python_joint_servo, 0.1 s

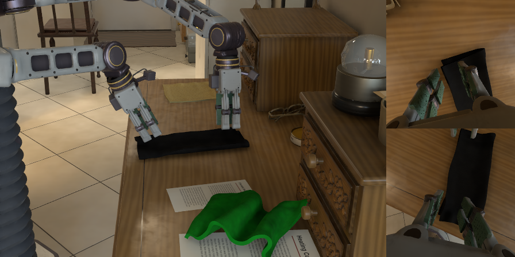R joints 81 -18 -98 71 -109 59 42, 442 371 50, 19 40 -90, 80 -59 -10, 44. L joints 101 79 -116 87 98 -66 -122, 559 562 44, 14 -11 -99, 79 -59 17, 44. Torso joints 259. Camera 1388 -531 627, -60 69 -41, 75 66 0
right.servo_j([1.410, -0.306, -1.710, 1.241, -1.909, 1.023, 0.732])
right.gripper.move(0.044)
left.servo_j([1.767, 1.381, -2.029, 1.515, 1.716, -1.157, -2.126])
left.gripper.move(0.044)
torso.move(0.259)

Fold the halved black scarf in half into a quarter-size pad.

right.servo_j([1.430, -0.310, -1.692, 1.252, -1.898, 1.044, 0.739])
left.servo_j([1.785, 1.402, -2.010, 1.531, 1.708, -1.194, -2.126])
